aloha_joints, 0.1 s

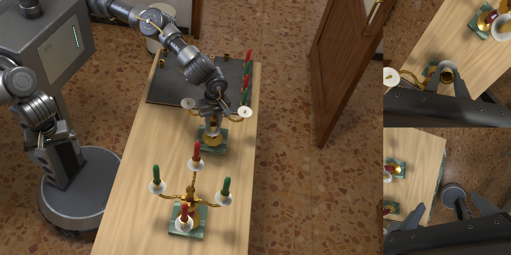R joints 153 53 -125 134 -80 37 -152, 360 -360 1240, 0 0 -100, -72 -70 0, 110. L joints 103 -11 -131 32 -67 43 91, 700 62 1089, 9 -7 -99, -76 -65 -2, 31. Torso joints 826. Base. Camera 951 -783 2200, -23 57 -79, 91 41 4
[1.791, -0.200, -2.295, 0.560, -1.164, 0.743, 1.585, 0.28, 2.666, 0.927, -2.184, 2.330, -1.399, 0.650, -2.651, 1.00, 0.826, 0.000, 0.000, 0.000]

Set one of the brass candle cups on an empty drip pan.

[1.784, -0.194, -2.283, 0.566, -1.163, 0.725, 1.586, 0.17, 2.666, 0.927, -2.184, 2.330, -1.399, 0.651, -2.651, 1.00, 0.826, 0.000, 0.000, 0.000]
